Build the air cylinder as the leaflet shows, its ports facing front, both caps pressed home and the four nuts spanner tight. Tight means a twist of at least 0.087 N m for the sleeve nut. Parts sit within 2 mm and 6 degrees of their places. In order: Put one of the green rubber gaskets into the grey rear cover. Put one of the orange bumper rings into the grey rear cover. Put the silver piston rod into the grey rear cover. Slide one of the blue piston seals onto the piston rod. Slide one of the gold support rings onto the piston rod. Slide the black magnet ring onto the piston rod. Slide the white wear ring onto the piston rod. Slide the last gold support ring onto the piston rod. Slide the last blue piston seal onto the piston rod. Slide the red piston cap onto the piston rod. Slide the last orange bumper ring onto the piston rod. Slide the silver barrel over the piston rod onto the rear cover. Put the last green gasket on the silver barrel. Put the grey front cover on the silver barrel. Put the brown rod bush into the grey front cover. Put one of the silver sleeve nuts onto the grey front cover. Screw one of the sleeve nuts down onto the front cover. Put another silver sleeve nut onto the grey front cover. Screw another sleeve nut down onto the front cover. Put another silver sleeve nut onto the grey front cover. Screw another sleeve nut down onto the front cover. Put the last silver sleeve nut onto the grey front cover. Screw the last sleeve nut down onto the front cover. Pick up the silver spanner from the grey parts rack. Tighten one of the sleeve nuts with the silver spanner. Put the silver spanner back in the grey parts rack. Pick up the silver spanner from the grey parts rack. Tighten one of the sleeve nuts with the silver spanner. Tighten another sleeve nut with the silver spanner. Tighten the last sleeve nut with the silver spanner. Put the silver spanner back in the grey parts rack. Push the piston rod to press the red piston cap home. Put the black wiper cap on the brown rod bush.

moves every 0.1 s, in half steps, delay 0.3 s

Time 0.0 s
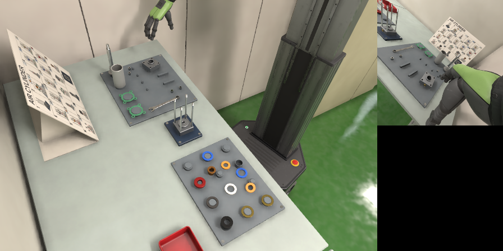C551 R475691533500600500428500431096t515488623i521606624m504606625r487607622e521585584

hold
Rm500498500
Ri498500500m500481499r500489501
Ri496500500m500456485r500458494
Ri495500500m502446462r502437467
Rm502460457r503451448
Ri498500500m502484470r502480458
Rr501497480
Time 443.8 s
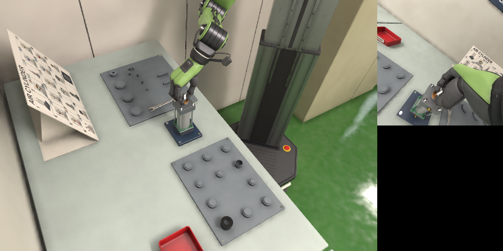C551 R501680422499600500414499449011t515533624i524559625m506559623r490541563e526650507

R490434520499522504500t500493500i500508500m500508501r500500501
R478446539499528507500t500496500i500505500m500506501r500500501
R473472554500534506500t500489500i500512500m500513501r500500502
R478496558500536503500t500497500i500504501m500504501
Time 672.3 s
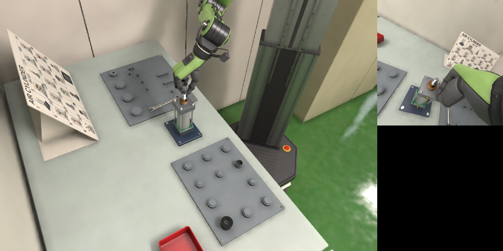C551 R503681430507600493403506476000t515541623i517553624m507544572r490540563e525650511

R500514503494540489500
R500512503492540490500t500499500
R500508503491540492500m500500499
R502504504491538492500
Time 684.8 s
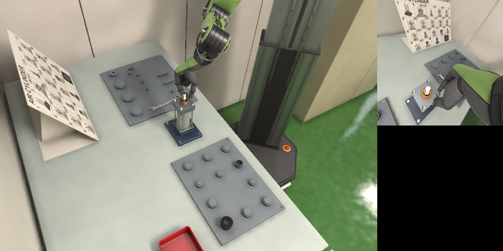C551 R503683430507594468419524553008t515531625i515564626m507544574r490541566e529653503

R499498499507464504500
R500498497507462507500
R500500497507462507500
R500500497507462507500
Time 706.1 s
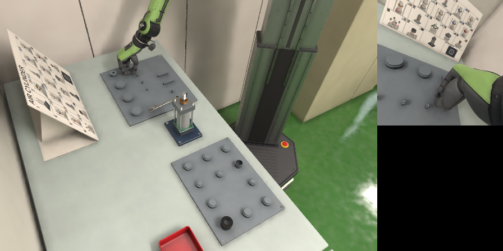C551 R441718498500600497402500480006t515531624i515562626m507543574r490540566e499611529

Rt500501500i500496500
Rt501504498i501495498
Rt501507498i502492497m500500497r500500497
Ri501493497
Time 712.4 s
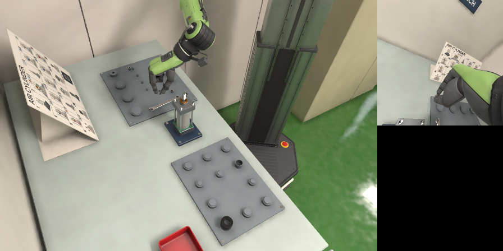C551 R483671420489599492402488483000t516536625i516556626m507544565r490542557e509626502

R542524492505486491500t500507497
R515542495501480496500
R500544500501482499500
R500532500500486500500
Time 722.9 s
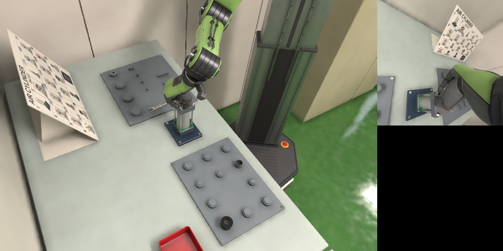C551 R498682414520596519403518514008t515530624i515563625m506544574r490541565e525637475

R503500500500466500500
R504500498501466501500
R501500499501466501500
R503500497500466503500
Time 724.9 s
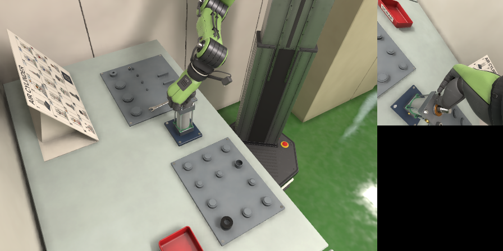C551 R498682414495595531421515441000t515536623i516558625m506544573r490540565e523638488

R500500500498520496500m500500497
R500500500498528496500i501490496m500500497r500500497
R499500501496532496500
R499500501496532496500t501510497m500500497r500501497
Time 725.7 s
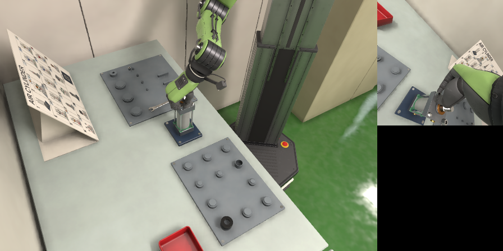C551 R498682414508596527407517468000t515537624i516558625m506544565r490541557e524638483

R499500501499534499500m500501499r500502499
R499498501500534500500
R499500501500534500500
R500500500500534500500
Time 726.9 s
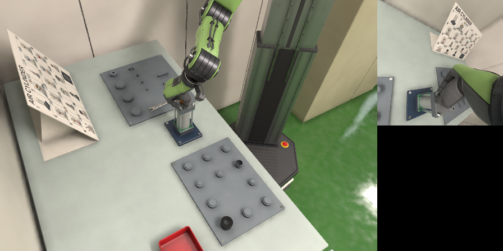C551 R498682414522596518404518522001t516536624i516558625m506545563r490544555e525637473

Ri499503500m500500506r500497506
Rt500498501m500500506r500498507
Rm500500502r500499506
Rm500500502
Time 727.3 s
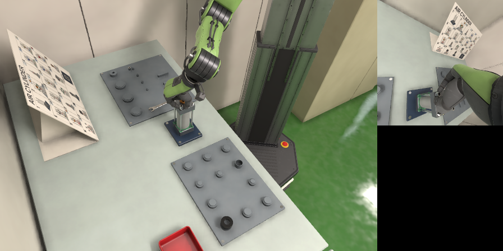C551 R498682414522596518404518522006t515532624i516561625m506544566r490542558e525637473

Ri500501501m500500502r500500503
hold
Rm500500502r500500501
R501498499500496500500m500500502
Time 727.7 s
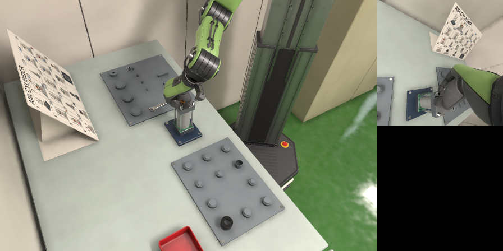C551 R498682414522596518404518522009t515530625i515564626m506544572r490541566e525637473

R503498500500488500500
R501498501497480500500m500499502
R500500500497472500500
R501500499500466500500
R501500499500466500500
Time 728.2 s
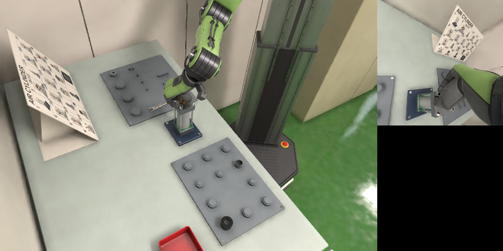C551 R498682414520596519403518515009t515530625i515564626m506544574r490541566e525637475

R503500500501466501500
R504500498501466501500
R504500498501466501500
R503500497501466501500
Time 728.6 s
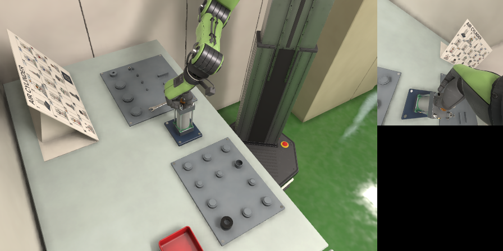C551 R498682414515596523402517491008t515530625i515564626m507543575r490541566e524637479

R501500499503466503500
R501500499503468503500
R503500500503468503500
R504502498503468503500
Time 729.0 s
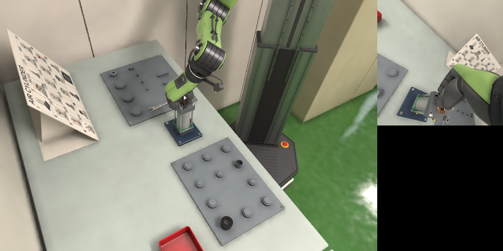C551 R498682414508596527406517470008t515530625i515564626m507543575r490541566e524638482

R504502498502470504500t500502500i500497500
R503502500503476503500
R503500500503484503500
hold
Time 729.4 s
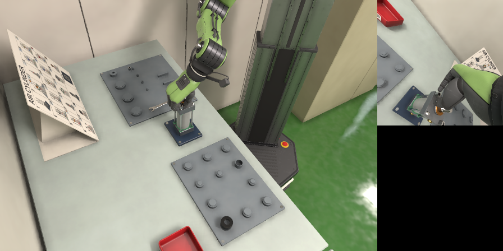C551 R498682414498595530417515447008t515531625i515563626m507543575r490541566e523638487

hold
hold
Rt499502499i500497499
Rt500507498i501493498m500500498r500500499
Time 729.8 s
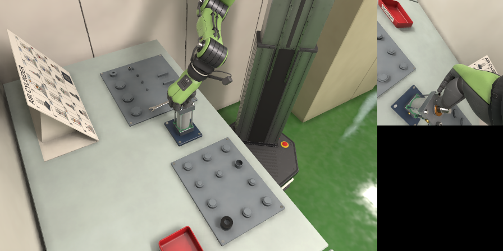C551 R498682414495595531421515441005t516532625i515561626m507543575r490541566e523638488

Rt500501500i500498500m499500499r500499500
Rt501504499i501495499m500500499r500500499
Rt501509497i502490496m500500497r500500497
Rt501512496i502488495
R500500500499504499500m500500497r500500497
R500500500499512499500m500500497r500500497
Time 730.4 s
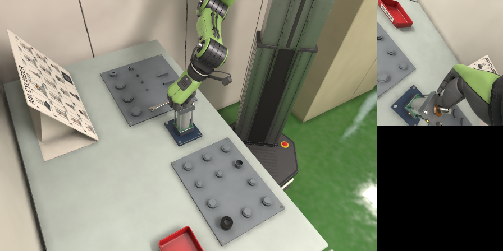C551 R498682414495595531420515441000t515536624i516558625m506543573r490540565e523638488

R500498500497520497500m500500497
R500500500497526497500i502489497m500500497r500500497
R499500501498532496500
R499500501498534496500m500500497r500501497
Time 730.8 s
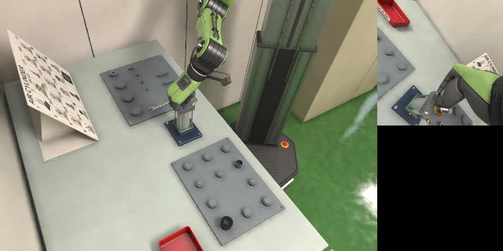C551 R498682414498595530416515447000t515536623i516557624m506544569r490540561e523638487

R499500501497534497500
R499500501497532497500m500500497r500501498
R499500501497532497500
R499500501499534499500
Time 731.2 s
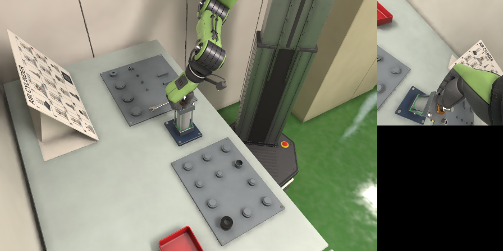C551 R498682414508596527407517468000t515536623i516557625m507544565r490541557e524638483

R500500503499534499500m500501499r500502499
R501500501500534500500
R500500503501534499500
R500500500500534500500
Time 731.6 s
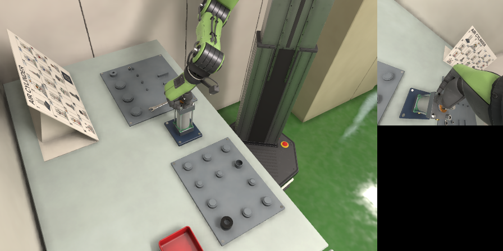C551 R498682414515596523402518491000t515536623i516557625m507544563r490542556e524637479

R501500501500532500500
R501500501501526501500
R500500500503516500500t501502500i500497499
Rt500497501i499502501
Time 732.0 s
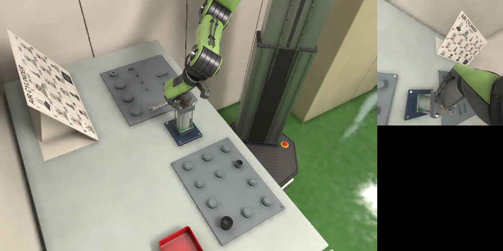C551 R498682414520596518403518515000t515539623i517554624m507545563r490544555e525637475

R501498501t500496501i499504501
Rt500494500i499507500m500500501
Rr500499501
Rt500496500m500499505r500498504
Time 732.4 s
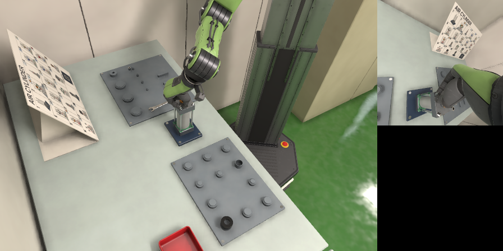C551 R498682414522596518404518523000t515537624i516557625m507545563r490544555e525637473

Ri500502501m500499507r500499505
Rt500498501m500499507r500499505
R500498500499496501500i500501500m499500505r500499505
R500498500497488500500m499500504r500499505
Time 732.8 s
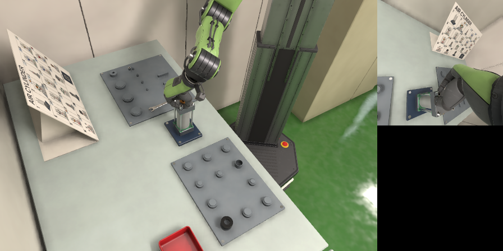C551 R498682414522596518404518522007t515532624i515563625m507544568r490542559e525637473

R500500500497480500500r500499504
R501500499500472500500
R501500499500468500500
R503500497500466500500
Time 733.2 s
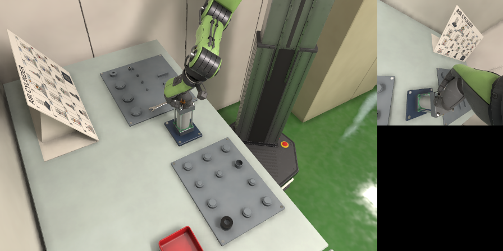C551 R498682414520596519403517514008t515530624i516563625m506543574r490541565e525637475

R503500500500466500500
R503500500501466501500
R503500500501466501500
R503500497501466501500
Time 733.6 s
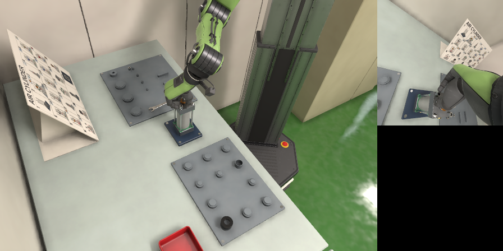C551 R498682414515596523402518491008t515530624i516564625m506543574r490540566e524637479

R503500497503466503500
R503500497503466503500
R503500497503466503500
R503502500503468503500
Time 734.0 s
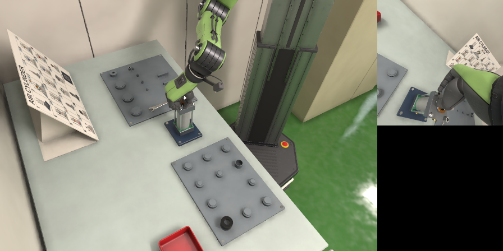C551 R498682414507596528407517467008t515530624i516564625m506543574r490540566e524638483

R503500500502472504500t501502500i500499500
R503502500503476503500t501507499i501495499m500500499r500500499
R503502500503484503500t500502500i499499500m500500501r499500500
Rt500506499i500495499m500500499r500500499
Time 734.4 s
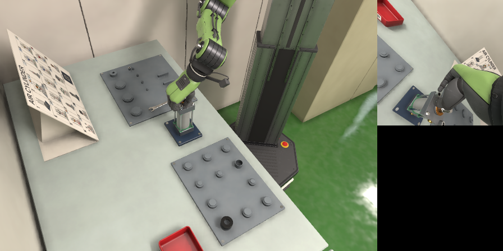C551 R498682414499595530415516449008t515530624i516564625m506543574r490540566e524638486

Rt499498501i499501501m500500501r500500501
hold
R500500500500500500500t500502499i500499499m501500500
Rt500509497i501491497m500500497r500500498
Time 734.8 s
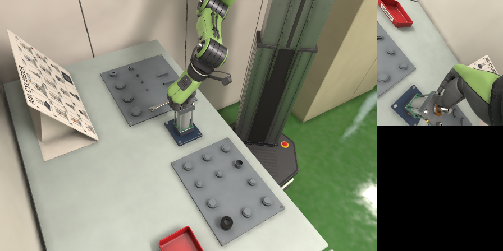C551 R498682414495595531420515441004t515534625i515561626m506544575r490540566e523638488

Rt501514496i502487496r500500497
Ri502489497m500500497r500500497
R501498499499504499500m500500497r500500497
R500500500499512499500m500500497r500500497
R500500500497520497500m500500497r500500497
R499500499497526497500m500500497r500500497
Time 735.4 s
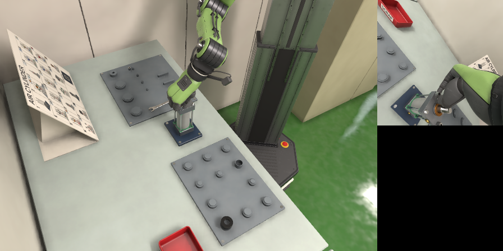C551 R498682414495595531420515441000t515537624i516558625m506544572r490540564e523638488

R497500500498532496500
R497500500498534496500m500500497r500501497
R499500501497534497500
R499500501497534497500t502511496m500500497
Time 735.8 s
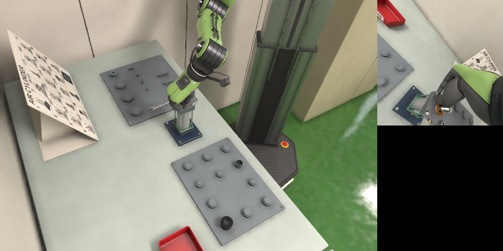C551 R498682414501596530414516452000t515537624i516558625m507544568r490540560e524638486

R499500501497534497500m500501498r500501499
R499500501499532499500
R499500501499532499500
R500498500500534500500
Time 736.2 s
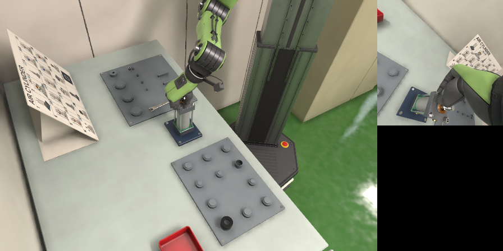C551 R498682414511596526404517477000t515537624i516558625m507544564r490541557e524638481

R499500501500536500500
R500500500500534500500
R500500500500530500500
R500500500503524500500
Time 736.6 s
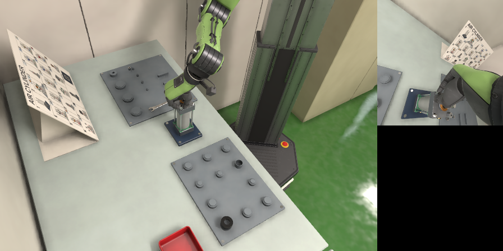C551 R498682414518596521402518501000t516537624i516558625m507545563r490542556e525637477

R500500500503516500500t500503499i500497499
R500500500500508500500t500497501i499503501
Rt500496501i499505501
R501500501500500500500t501493501i500506501
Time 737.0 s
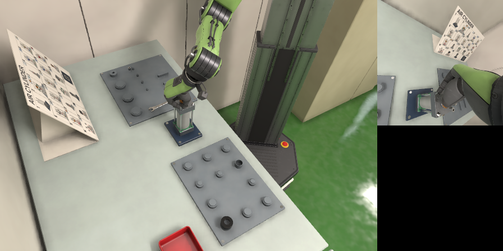C551 R498682414522596518404518521000t515540623i517555624m507545563r490542556e525637473

Rt501494500i500504500m500499503r500499503
R500500500t500495500m500499506r500499505
Ri499502500r500498506
Rm499500506r500499506
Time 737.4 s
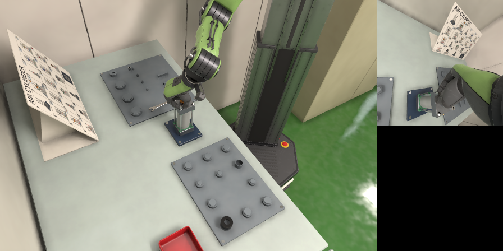C551 R498682414522596518404518523004t516534624i516561625m507545563r490542556e525637473

Rm499500505
Rm500499503r500500503
Rm500500502
hold
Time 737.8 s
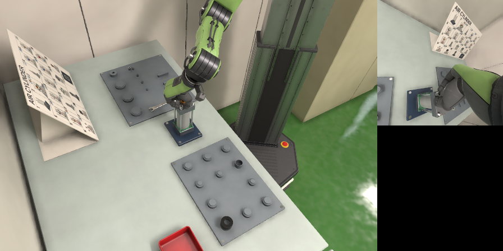C551 R498682414522596518404518523008t515531624i515563625m506544571r490540564e525637473

hold
R500500500500492500500
R500498500499482499500
R500498500497474500500
R503500500497470500500
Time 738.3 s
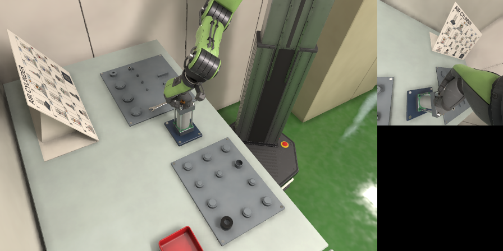C551 R498682414522596518404518523008t515530624i515563625m506543574r490540566e525637473

R503500500500466500500
R501500499501466499500
R503500497501466501500
R503502497501466501500
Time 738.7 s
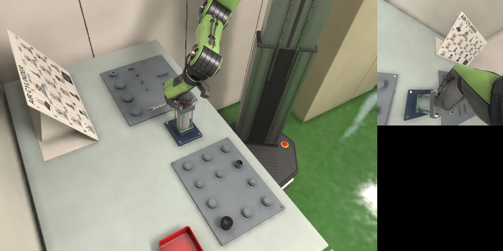C551 R498682414518596521402518503008t515530624i515563625m506544574r490540566e524637478

R503502500501466501500
R503500500501466501500
R503498500503466503500
R503498497503468503500
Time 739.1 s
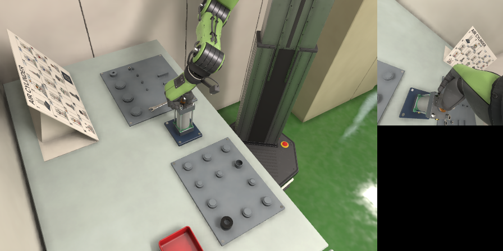C551 R498682414512596526404517479008t515530624i515563625m506544574r490540566e524638482

R503500497503468503500
R504502498502468504500t500502500i500498500
R503500500502474504500t500503499i500497499
R503502500503480503500t500501500i500499500
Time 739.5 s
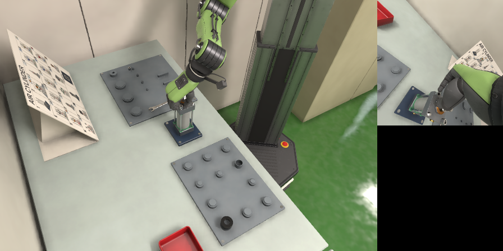C551 R498682414503595530411516457008t515530624i515563625m506544574r490540566e524638485

Rt500502500i500498500
R501502499500496500500t500506499i501494499m500500498r500501498
Rt500499501i500500501m500500501r500500501
Rt500501500i500499500m500500501r501500500
